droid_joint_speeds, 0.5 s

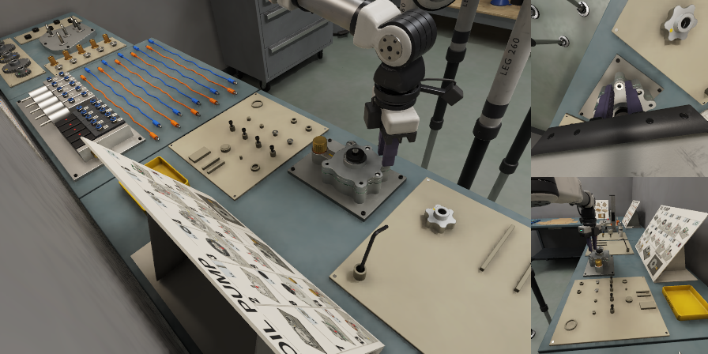R joints 34 102 -91 134 -81 81 -51, 526 192 68, 0 0 -100, 50 87 0, 21. Torso joints 572. Base. Camera 923 521 527, -28 -65 -71, -85 51 -13

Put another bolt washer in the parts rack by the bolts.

[0.00, -0.01, -0.02, 0.01, -0.03, -0.01, 0.00, 0.75, 0.000, 0.000, 0.000, 0.000]
